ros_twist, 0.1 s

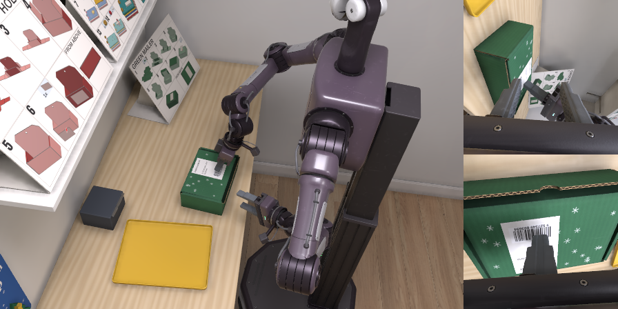R 402 -18 99, 31 15 -94, -7 99 13, 0. L 272 144 161, 89 -38 -23, 25 1 97, 50. Base. Camera 121 1046 1349, 15 -67 -73, -96 -27 5

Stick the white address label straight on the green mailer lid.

right_twist: {linear: {x: 0.007, y: -0.002, z: -0.039}, angular: {x: 0.00, y: 0.00, z: 0.00}}
right_gripper: {position: 0.000}
left_twist: {linear: {x: 0.000, y: 0.000, z: 0.000}, angular: {x: 0.00, y: 0.00, z: 0.00}}
left_gripper: {position: 0.050}
cmd_vel: {linear: {x: 0.000, y: 0.000}, angular: {z: 0.00}}
